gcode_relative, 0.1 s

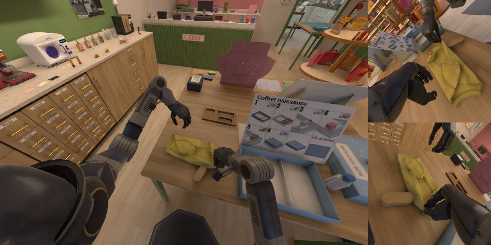R 384 -70 61, 1 1 -100, 85 53 1, 0, tips 15 40 125, 22 50 126, 7 49 126, -12 47 122, -27 49 109. L 529 149 119, 0 0 -100, 14 99 0, 30, tips 15 -24 124, 21 -70 125, 4 -70 125, -12 -70 122, -28 -72 109. Base. Head 14 48. Camera 110 20 619, 65 17 -74, 25 -97 0

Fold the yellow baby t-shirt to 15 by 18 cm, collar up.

T1 G91 G1 X-4.1 Y-0.1 Z-1.5 A0.1 B0.0 C-0.5 S0.0
T2 G91 G1 X0.0 Y0.0 Z0.0 A0.0 B0.0 C0.0 S30.6
